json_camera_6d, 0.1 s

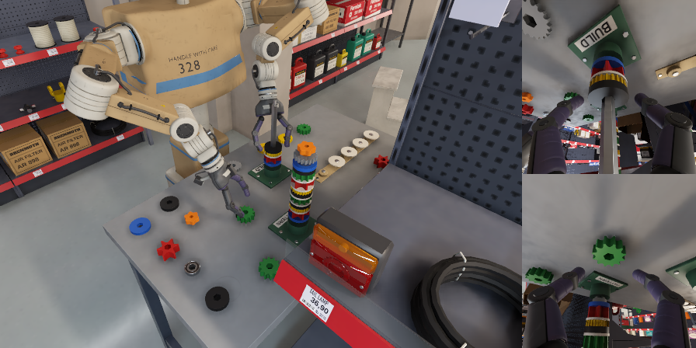R -51 84 976, 49 72 50, 16 -63 76, 69, tips 0 -43 146, 0 42 147. L 41 -95 1086, 12 97 20, 96 -16 22, 74, tips 0 45 146, 0 -45 147. Base. Camera 754, 1 -76 -65
{"right": {"position": [-0.051, 0.084, 0.976], "rotation": [-0.859, 0.289, 0.422, 0.159, -0.634, 0.757], "gripper": 0.069, "thumb": [0.000, -0.043, 0.146], "index": [0.000, 0.042, 0.147]}, "left": {"position": [0.041, -0.095, 1.086], "rotation": [-0.245, -0.161, 0.956, 0.962, -0.162, 0.219], "gripper": 0.074, "thumb": [0.000, 0.045, 0.146], "index": [0.000, -0.045, 0.147]}, "base": [0.000, 0.000, 0.000]}

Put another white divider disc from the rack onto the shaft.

{"right": {"position": [-0.052, 0.084, 0.976], "rotation": [-0.860, 0.288, 0.422, 0.160, -0.632, 0.758], "gripper": 0.069, "thumb": [0.000, -0.043, 0.146], "index": [0.000, 0.043, 0.147]}, "left": {"position": [0.040, -0.097, 1.088], "rotation": [-0.245, -0.161, 0.956, 0.962, -0.162, 0.219], "gripper": 0.075, "thumb": [0.000, 0.046, 0.146], "index": [0.000, -0.046, 0.147]}, "base": [0.000, 0.000, 0.000]}
